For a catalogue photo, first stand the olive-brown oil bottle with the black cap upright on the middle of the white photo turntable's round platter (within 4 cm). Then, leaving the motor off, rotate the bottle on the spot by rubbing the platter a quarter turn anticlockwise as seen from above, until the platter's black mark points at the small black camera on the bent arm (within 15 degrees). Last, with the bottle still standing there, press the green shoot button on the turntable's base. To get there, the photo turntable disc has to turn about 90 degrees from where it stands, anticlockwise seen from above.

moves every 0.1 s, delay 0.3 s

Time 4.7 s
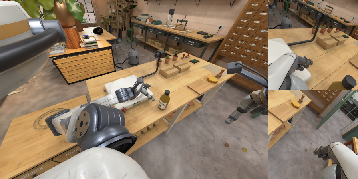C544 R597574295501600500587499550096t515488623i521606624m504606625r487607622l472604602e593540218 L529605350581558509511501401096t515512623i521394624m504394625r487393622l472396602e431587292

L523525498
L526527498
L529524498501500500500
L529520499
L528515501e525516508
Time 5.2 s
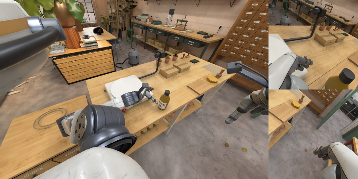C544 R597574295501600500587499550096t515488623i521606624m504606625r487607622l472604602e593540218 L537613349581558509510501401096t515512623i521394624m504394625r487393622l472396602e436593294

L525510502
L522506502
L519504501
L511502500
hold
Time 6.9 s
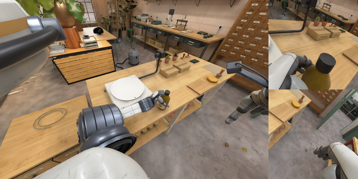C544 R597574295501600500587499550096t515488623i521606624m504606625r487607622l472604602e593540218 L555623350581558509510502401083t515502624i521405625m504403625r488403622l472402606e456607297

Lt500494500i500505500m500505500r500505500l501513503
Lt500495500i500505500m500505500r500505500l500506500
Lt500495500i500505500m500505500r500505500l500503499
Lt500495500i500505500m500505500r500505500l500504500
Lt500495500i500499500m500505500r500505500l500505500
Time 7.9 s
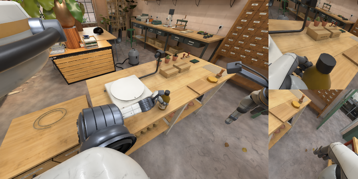C544 R597574295501600500587499550096t515488623i521606624m504606625r487607622l472604602e593540218 L555623350581558510510502401059t515489624i521416626m504415625r488418622l473421609e456607297

Lm501517497l500503500
Lt504453483r501507499
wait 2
L500489499
L500477499
L500466500
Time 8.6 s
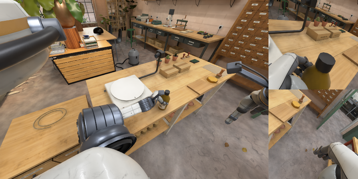C544 R597574295501600500587499550096t515488623i521606624m504606625r487607622l472604602e593540218 L555623350581558510510502401054t516486624i521418625m504416625r488419621l473421609e456607298

L498462500500500500500e502490520
L493460504500498500500e501489520
L487463508500495500500e499490515
L476472513500491500500t502454483e493493505
L466483519500488500500e487496496
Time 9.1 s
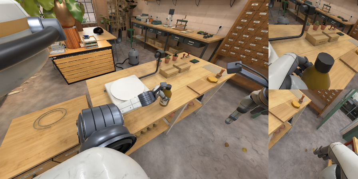C544 R597574295501600500587499550096t515488623i521606624m504606625r487607622l472604602e593540218 L555609350581559510511502401054t516486624i521418625m504416625r488419621l473421609e456605303

L460493522500486500500e484498489
L458498524500485500500e485500485
L457499525500485500500e487501484
L457500524500485500500e489501485
L458500523500484500500e491501487
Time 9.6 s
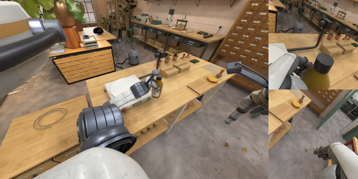C544 R597574295501600500587499550096t515488623i521606624m504606625r487607622l472604602e593540218 L538599360577559525531501405054t515486624i521418625m504416625r487419621l473421609e452601304

L457500524500484500500e493500489
L457500524500484500500e495500491
L457500524500485500500e497501493
L457500524500485500500e498501496
L459500523500485500500e499500499
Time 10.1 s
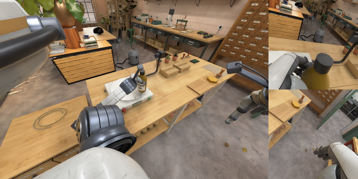C544 R597574295501600500587499550096t515488623i521606624m504606625r487607622l472604602e593540218 L514599374567559546556501417054t515486624i521418625m504416625r487419621l473421609e446601297

L461500522501485501500e501500501
L466502520501486501500e501500502
L476508513500491500500
L487511506500495500500
L495508502
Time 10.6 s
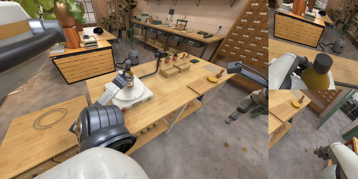C544 R597574295501600500587499550096t515488623i521606624m504606625r487607622l472604602e593540218 L492600387551558563577501436054t515486624i521418625m504416625r487419621l473421609e445602294

hold
hold
hold
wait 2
L500498499
hold
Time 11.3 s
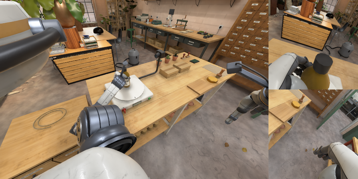C544 R597574295501600500587499550096t515488623i521606624m504606625r487607622l472604602e593540218 L486604390547559566581501441054t515486624i521418625m504416625r487419621l473421609e446603293

L500498499
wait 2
L500500499
L500502499
L500504500
L500505500
L500505499
L500504499
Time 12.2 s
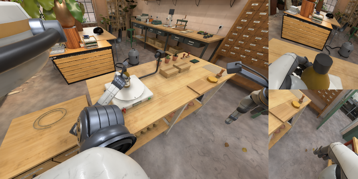C544 R597574295501600500587499550096t515488623i521606624m504606625r487607622l472604602e593540218 L486604390547559566581501441054t515486624i521418625m504416625r487419621l473421609e446603293

L499504500t505453483
L499505500
L500499499
L500498499
hold
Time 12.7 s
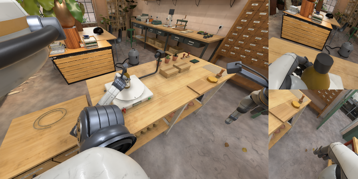C544 R597574295501600500587499550096t515488623i521606624m504606625r487607622l472604602e593540218 L486607390547558566581502441054t516486624i521418625m504416625r488419621l473421609e446604292

hold
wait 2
L499499500t501466491i499520497m501512498r500505500
L499499499t500490499i500506500m500504500r500501500
L499499498t500501500i500499500m500499500r500499500l500499500
L499499498t500503500i500497500m500497500r500496500l500496500
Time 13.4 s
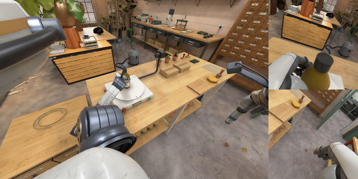C544 R597574295501600500587499550096t515488623i521606624m504606625r487607622l472604602e593540218 L487607390547559566581501441054t517486624i521418625m504416625r488419621l473421609e447604292

L498500498t501505500i500494500m500494500r500494500l500493500
L498500498t500519498i500481499m500482499r500484500l500487499
L498501497t499530495i500476497m500480500r500481500l500481494
L497501496t499522497i500484498
L493502491t499508499i500495499m500494500r500492500l500491495
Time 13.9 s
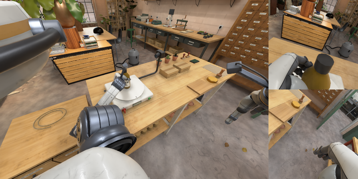C544 R597574295501600500587499550096t515488623i521606624m504606625r487607622l472604602e593540218 L486606389547558566581501441062t517491625i521414626m504413625r487416621l473417609e446604291

L489503485t500497502i500502501m500499500r500495500l499493497
L483505476499498500500e490499472
L479508470498496501500t500497501e490498465
L479513470496493502500e496500467
L482518474495490503500e503504475
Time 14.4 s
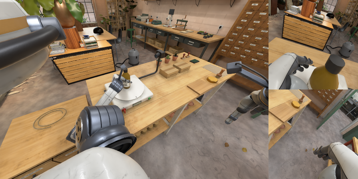C544 R597574295501600500587499550096t515488623i521606624m504606625r487607622l472604602e593540218 L483607385547559566581501441096t515515622i521393624m504393625r487395622l473400604e445604286

L486520478494488503500e507507483
L489520482494488503500e503503491
L491516487495490503500e497497497
L493513490496493503500e497497499
L496507495498496501500
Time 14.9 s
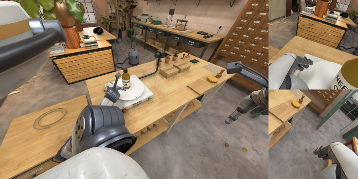C544 R597574295501600500587499550096t515488623i521606624m504606625r487607622l472604602e593540218 L472614371535565568589501454096t515512623i521394624m504393625r487393622l472396602e444605271

hold
hold
hold
hold
hold
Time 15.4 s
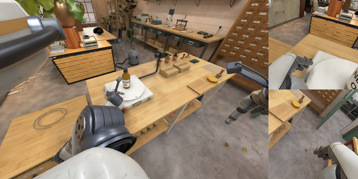C544 R597574295501600500587499550096t515488623i521606624m504606625r487607622l472604602e593540218 L469620366525570567593501464096t515512623i521394624m504393625r487393622l472396602e443604270

L500501500
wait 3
Lt505497501i500497499
Lt529480502i501487494m500492499r500497499
Lt554450491i503478488m500481495r499488496l497496497
Lt554423471i505468477m501467487r497475488l494490493
Lt522412455i504476481m501464480r496472484l490484487
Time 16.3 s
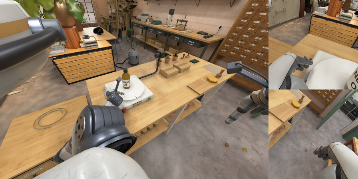C544 R597574295501600500587499550096t515488623i521606624m504606625r487607622l472604602e593540218 L469620366525570567593501464096t518510624i521393624m504393625r487393622l472396602e444604270

Lt488429458i503485486m501479487r497481486l491486486
Lt477459475m500489491r498490491
Lt485485492i499500500m500498498
L500500501t496504505i494521516m499519512r500507506l499501500
Lt495520512i490553526m499568517r502547519l502520512
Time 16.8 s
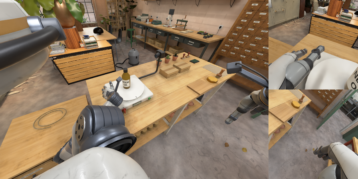C544 R597574295501600500587499550096t515488623i521606624m504606625r487607622l472604602e593540218 L469620366525570567593501464033t568405579i526362603m505352607r483362605l462380589e444604270

Lt485534513i493577520m501598486r506588500l510560510
Lt472544503i497567506m502580459r507586462l516577480
Lt471539494m503538457r504550446l512556460
Lt479524494l509521462
Lt488513497i500504499m500502493
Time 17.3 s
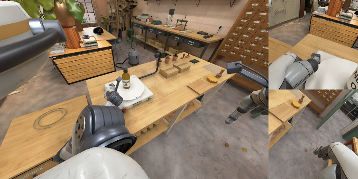C544 R597574295501600500587499550096t515488623i521606624m504606625r487607622l472604602e593540218 L469620366525570567593501464000t548421588i516426629m504437611r487430616l467423604e444604270

Lt494504497i501503499m500501495r500500496l501500494
L500501500t497502498m500500496
L500504500t499501498
L500506500
L501506500e496497501
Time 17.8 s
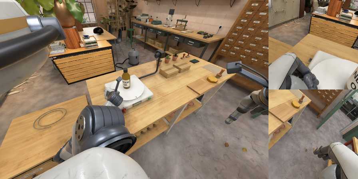C544 R597574295501600500587499550096t515488623i521606624m504606625r487607622l472604602e593540218 L469620366525570567593501464000t522455582i517451625m506457576r490459566l477461561e444604270

L500506500e492494503
L499506500e493494503
L500506500e495496501
L500505500
L500505500
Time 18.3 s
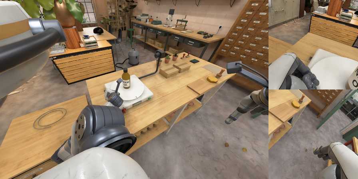C544 R597574295501600500587499550096t515488623i521606624m504606625r487607622l472604602e593540218 L469623366525570567593501464000t521456581i518452625m506456575r490459566l477461560e442603270

L500506500
L500506500
L500506500
L500506500
L500506500
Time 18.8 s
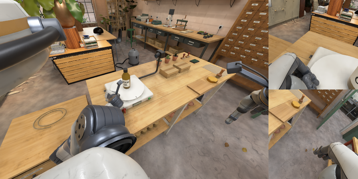C544 R597574295501600500587499550096t515488623i521606624m504606625r487607622l472604602e593540218 L469626366525570567593501464000t521456581i518452625m506456575r490459566l477461560e441603270

L500500500i499499500
Li499499501
Li499498501
hold
hold
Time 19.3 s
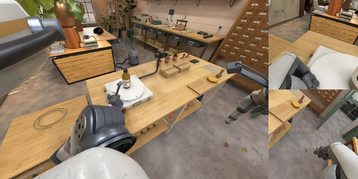C544 R597574295501600500587499550096t515488623i521606624m504606625r487607622l472604602e593540218 L469628366525569567593501464000t521456581i517453624m506456575r490459566l477461560e442603269

hold
L502500498
L506501495500500501500
L511502492500499502500
L515501490500498503500
L519501490500498503500
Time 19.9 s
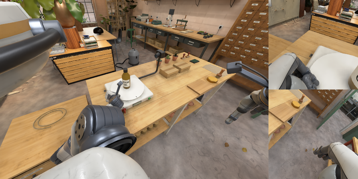C544 R597574295501600500587499550096t515488623i521606624m504606625r487607622l472604602e593540218 L469627366525570567593501464000t521456581i517452625m506456575r490459566l477461560e442603269

L524501490500498504500
L529502491500498504500
L532501494501498504500
L533501498501498504500
L534501502501498505500
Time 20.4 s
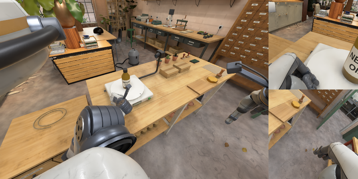C544 R597574295501600500587499550096t515488623i521606624m504606625r487607622l472604602e593540218 L479628361518571568594507468000t521456581i517452625m506456575r490459566l477461560e449608269

L535501505501497505500
L534501509500497505500
L531501513500498504500
L527501515501498504500
L523501516501498504500
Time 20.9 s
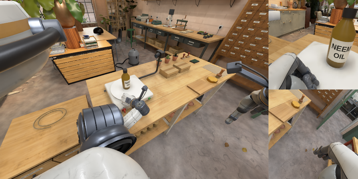C544 R597574295501600500587499550096t515488623i521606624m504606625r487607622l472604602e593540218 L496628361508570571595516473000t521456581i517452624m506456575r490459566l477461560e465616276

L519501516501499503500
L516501515500499503500
L512501513500499502500i499498501
L508501510500499501500
hold
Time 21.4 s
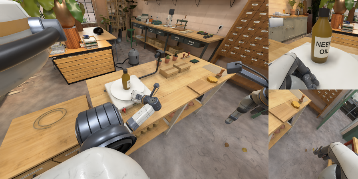C544 R597574295501600500587499550096t515488623i521606624m504606625r487607622l472604602e593540218 L509628369501570572594523476000t521456581i517453624m506456575r490459566l477461560e481617286

hold
hold
Li499497501
L499502498
L497502497
L496502496
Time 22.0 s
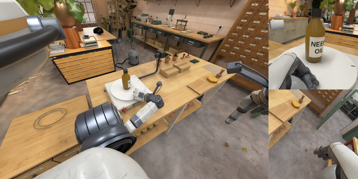C544 R597574295501600500587499550096t515488623i521606624m504606625r487607622l472604602e593540218 L511628372499570572594525477000t521456580i517453624m506456575r490459566l477461560e486617290

L496501496
L496501496
L497502497
hold
hold
